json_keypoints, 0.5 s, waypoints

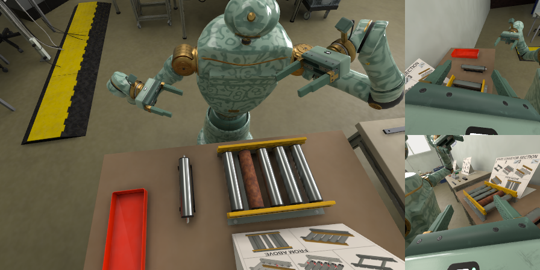R 357 -260 1078, 29 95 -13, 96 -29 -1, 93. L 410 82 1222, 40 -85 -35, -90 -27 -35, 93. Base. Camera 781 -137 1583, -50 -3 -87, -2 100 -2
{"right": {"points": [323.0, -374.1, 1093.9, 303.4, -243.8, 1078.5, 411.5, -276.7, 1077.2]}, "left": {"points": [362.5, 183.8, 1264.2, 359.4, 66.4, 1202.4, 460.7, 97.5, 1241.7]}, "base": [0.0, 0.0, 0.000]}

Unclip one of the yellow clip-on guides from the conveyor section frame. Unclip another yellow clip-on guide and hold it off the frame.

{"right": {"points": [388.3, -264.1, 1076.8, 369.9, -142.7, 1040.3, 457.7, -162.0, 1042.4]}, "left": {"points": [457.7, 203.3, 1201.4, 451.6, 98.8, 1127.1, 537.8, 117.5, 1149.5]}, "base": [-0.2, 0.2, 0.000]}
